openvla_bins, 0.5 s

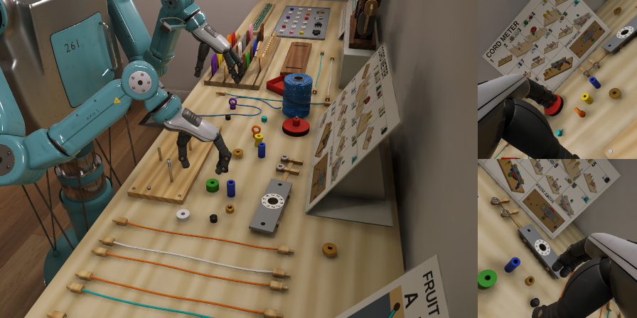R -77 11 852, 0 81 59, 99 8 -12, 57, tips 15 10 125, 21 82 126, 4 83 125. L -59 -230 1097, 1 81 59, -95 -17 26, 96, tips 15 12 123, 21 -106 124, 4 -106 125. Base. Camera 643, -1 -81 -59

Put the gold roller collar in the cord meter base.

163 166 152 128 112 115 102 128 132 128 128 124 128 128 123 128 128 128 128 128 128 128 255 128 128 128 128 128 128 128 128 128 128 128 128
